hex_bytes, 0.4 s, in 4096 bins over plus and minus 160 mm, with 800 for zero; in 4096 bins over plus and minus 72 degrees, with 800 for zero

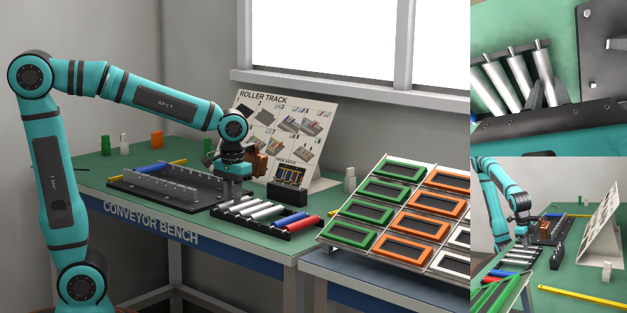R -11 661 2012, 0 100 0, -71 0 70, 24. Base. Camera 1508, 0 25 97, 100 1 0

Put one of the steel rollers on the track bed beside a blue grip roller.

7C5AB0597800800800FFF800800800
